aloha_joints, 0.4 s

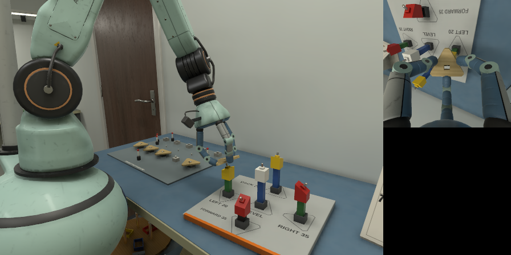R joints 20 16 138 -55 21 -34, 317 -200 120, 5 -36 -93, 41 86 -31, 39, tips 0 -28 146, 24 13 146, -24 13 146. Torso joints 322. Base. Camera -153 -591 348, 66 72 -23, 73 -68 -4
[0.343, 0.278, 2.405, -0.962, 0.373, -0.596, 0.27, 0.000, -0.028, 0.146, 0.024, 0.013, 0.146, -0.024, 0.013, 0.146, 0.322, 0.000, 0.000, 0.000]

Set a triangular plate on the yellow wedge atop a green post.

[0.350, 0.314, 2.398, -1.031, 0.355, -0.531, 0.17, 0.000, -0.020, 0.143, 0.013, 0.008, 0.142, -0.013, 0.007, 0.142, 0.322, 0.000, 0.000, 0.000]
